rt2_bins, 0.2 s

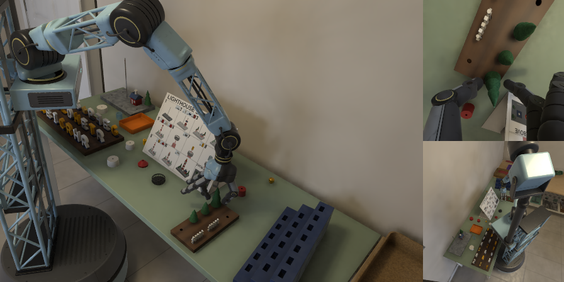R 658 -363 63, -3 2 -100, -86 50 4, 43, tips 0 -34 176, 30 122 159, 0 32 178, -30 123 159. Base. Camera 331 -1312 951, 24 81 -54, 97 -24 8

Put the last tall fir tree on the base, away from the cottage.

0 128 128 126 128 128 128 199 128 130 128 128 128 128 128 126 128 128 128 128 128 128 128
